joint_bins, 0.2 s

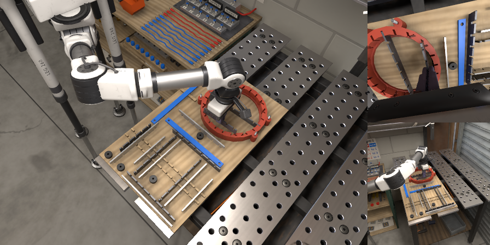R joints 20 110 -93 85 -70 89 51, 760 223 73, 0 0 -100, 22 -98 0, 3. Torso joints 639. Base. Camera 1077 -176 859, -41 32 -85, 60 80 1

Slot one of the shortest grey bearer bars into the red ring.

127 127 127 127 127 127 129 0 128 128 128 128
